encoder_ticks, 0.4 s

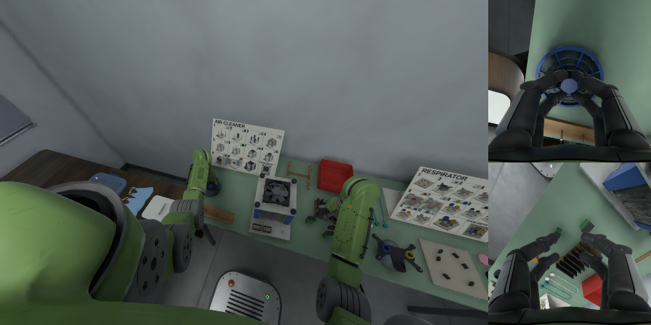R joints 7 -17 50 77 124 143 71, 454 -244 169, 0 0 -100, 69 72 0, 35, tips 18 -26 147, 18 25 146, -18 25 146, -18 -25 146. L joints 20 19 15 49 149 100 -121, 529 358 25, 0 0 -100, 34 -94 0, 3, tips 18 9 147, 18 -10 147, -18 -11 147, -18 10 147. Torso joints 843. Base. Head 17 52. Camera 106 23 883, 59 18 -79, 30 -96 0
2129,1860,2617,2926,3457,3675,2851,35,18,-26,147,18,25,146,-18,25,146,-18,-25,146,2274,2263,2215,2611,3747,3187,672,3,18,9,147,18,-10,147,-18,-11,147,-18,10,147,843,0,0,2048,2243,2636

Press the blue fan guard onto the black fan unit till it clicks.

2129,1860,2617,2927,3457,3675,2851,35,18,-26,147,18,25,146,-18,25,146,-18,-25,146,2274,2228,2270,2655,3707,3273,632,0,19,-10,138,18,16,133,-18,15,133,-18,-16,134,843,0,0,2048,2243,2636
